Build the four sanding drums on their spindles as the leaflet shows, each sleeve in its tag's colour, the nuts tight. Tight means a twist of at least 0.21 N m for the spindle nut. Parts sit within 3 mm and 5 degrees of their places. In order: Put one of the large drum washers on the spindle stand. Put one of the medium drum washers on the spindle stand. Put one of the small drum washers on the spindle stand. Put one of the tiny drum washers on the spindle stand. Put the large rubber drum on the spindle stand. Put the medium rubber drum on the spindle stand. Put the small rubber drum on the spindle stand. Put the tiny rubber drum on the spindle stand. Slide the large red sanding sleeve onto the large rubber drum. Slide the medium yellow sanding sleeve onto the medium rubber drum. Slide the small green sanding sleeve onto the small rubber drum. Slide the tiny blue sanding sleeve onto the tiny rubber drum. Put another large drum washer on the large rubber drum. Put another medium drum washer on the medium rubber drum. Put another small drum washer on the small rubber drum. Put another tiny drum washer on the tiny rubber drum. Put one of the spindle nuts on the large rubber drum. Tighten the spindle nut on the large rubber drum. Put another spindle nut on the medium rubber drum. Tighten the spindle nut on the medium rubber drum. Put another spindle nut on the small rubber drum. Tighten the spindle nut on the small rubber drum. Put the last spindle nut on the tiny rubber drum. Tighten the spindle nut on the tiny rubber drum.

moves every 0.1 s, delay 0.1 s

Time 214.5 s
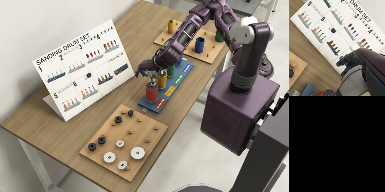C548 R501737484498600502419498559055t512495605i515585605m505539575r492533555l482533550e566668513

Rm500499495
Rt500499500
R499500492499498500500t499509501i499495501
R498500480497494501500t499506501
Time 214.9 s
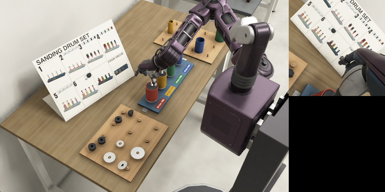C548 R501737484498600502419498559061t513490603i513589604m505536563r492533555l482533550e566668513

R496500465494489502500
R494499453492485502500i500495500
R493500447491483503500e482504493
R493500445490482503500
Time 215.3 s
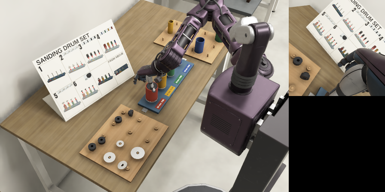C548 R499737472497600494412500548051t512496605i512583605m505536563r492533555l482533550e562669512

R493500445490482503500t500502499
R493500445490482503500t500504501i500495501m500500499
R493502447490482503500t500502500i500500501e478512489
R493504452490483503500
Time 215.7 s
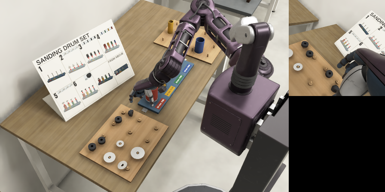C548 R496737449496598480403501524047t512498605i513579605m505536563r492533555l482533550e553673508

R494507459490483503500i500502500
R495512467490482503500
R496522472492486502500m500500501
R496537472495493501500
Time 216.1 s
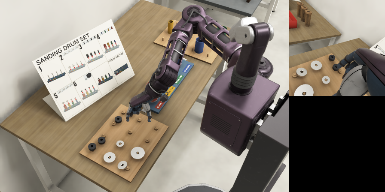C548 R494740432499594467400499500047t512499605i513579606m505536562r492533555l482533550e547679505

R496549474e483551486
R497554482e489550486
R499549490e497542491
R501538495
